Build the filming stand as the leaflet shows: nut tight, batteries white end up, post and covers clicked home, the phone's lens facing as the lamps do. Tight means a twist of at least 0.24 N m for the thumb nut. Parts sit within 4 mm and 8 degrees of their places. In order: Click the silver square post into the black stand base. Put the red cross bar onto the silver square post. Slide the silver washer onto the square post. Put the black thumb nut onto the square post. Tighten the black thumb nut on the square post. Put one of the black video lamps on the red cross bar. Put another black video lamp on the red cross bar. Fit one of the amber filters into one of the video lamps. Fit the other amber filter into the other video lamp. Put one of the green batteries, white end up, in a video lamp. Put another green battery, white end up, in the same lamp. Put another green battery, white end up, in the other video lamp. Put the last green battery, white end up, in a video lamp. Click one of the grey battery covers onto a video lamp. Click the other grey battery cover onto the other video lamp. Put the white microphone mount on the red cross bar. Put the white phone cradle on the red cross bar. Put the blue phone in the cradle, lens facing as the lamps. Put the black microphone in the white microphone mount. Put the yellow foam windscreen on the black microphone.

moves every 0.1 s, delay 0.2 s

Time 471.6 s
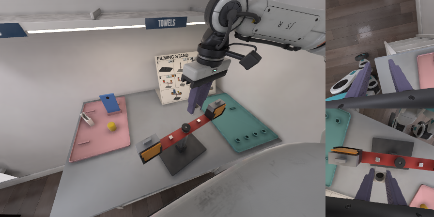C545 R533572319499600500415499447028e605517309 L401580244500600501474499597045e375534177 E475545

R504512491499499500500
R501508495
R500503498
hold
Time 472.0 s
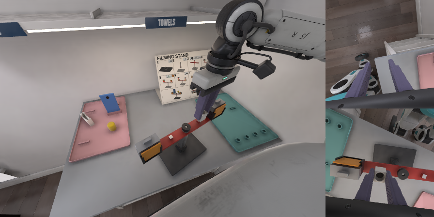C545 R537575315500600499416499445028e611520305 L401580244500600501474499597045e375534178 E475545

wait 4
R500500501
R499501502
hold
R500502500
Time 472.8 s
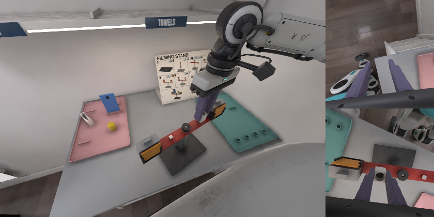C545 R537576315499600499416499446028e611521305 L401580244500600501474499597045e375534178 E475545

R500502500501500500500
hold
hold
R500501501
